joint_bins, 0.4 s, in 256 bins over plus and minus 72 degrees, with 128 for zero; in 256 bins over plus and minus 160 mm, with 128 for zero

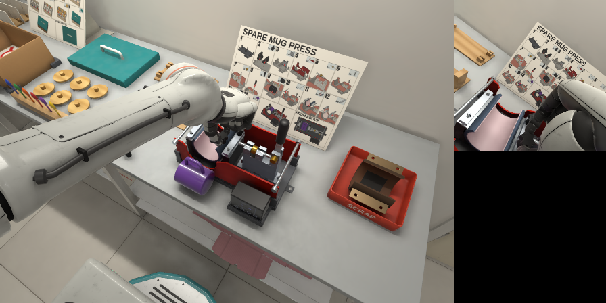R joints 2 -5 115 -6 38 -15, 598 11 186, -1 1 -100, 100 1 -1, 10, tips 21 44 176, 22 88 178, 10 64 89, -14 60 80, -31 59 72. Torso joints 408. Base. Camera 223 -234 730, 50 31 -81, 51 -86 -2

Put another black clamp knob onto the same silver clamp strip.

130 131 130 133 123 124 0 128 128 128 128 128 128 128 128 128 128 128 128 128 128 128 128 128 128 128
